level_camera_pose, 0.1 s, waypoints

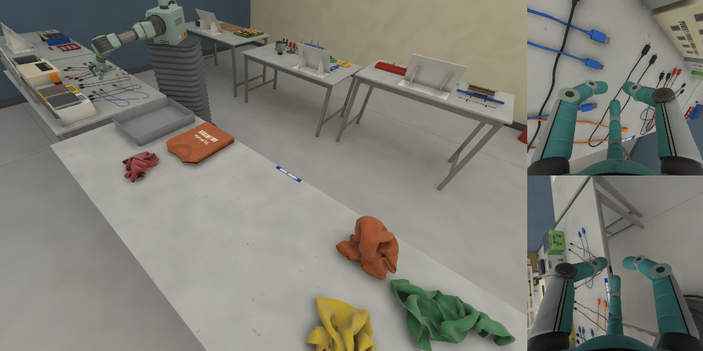R -1176 621 2411, -74 67 6, 67 74 -5, 27, tips 0 -21 146, 19 11 147, -18 11 147. L -1251 739 1760, -53 84 8, -82 -49 -28, 26, tips 0 21 147, 18 -10 146, -18 -11 146. Base. Camera 845, 4 71 70, 100 -5 0
R206655853426567506567574495027t500500500i500500500m500500500 L187685690447584508418451472026t500500500i500500500m500500500 B500500500

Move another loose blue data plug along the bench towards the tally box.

R206655853426567506567574494026t500499500i500499500 L196689680439577521423437510026 B501500500
